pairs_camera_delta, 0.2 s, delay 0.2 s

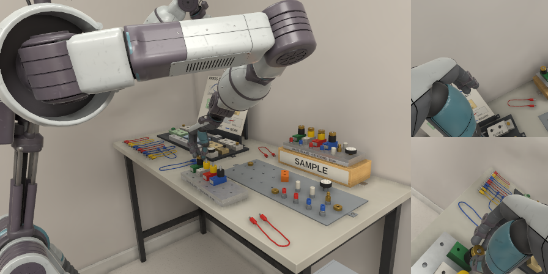R -23 69 1253, 3 94 34, -64 -24 73, 17, tips 21 39 153, 34 76 155, 9 77 154. L 53 -348 1306, 7 96 29, -78 23 -58, 119, tips 22 14 152, 30 -130 154, 6 -130 154. Camera 1372, -7 -96 -29

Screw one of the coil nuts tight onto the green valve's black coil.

R: position x=+1 y=+0 z=+1 rotation rx=-1.9 ry=-24.7 rz=-7.5 grip=+4 thumb thumb_x=+0 thumb_y=-3 thumb_z=+0 index index_x=+0 index_y=+3 index_z=+0 middle middle_x=+0 middle_y=+3 middle_z=+0 | L: position x=+0 y=+0 z=+0
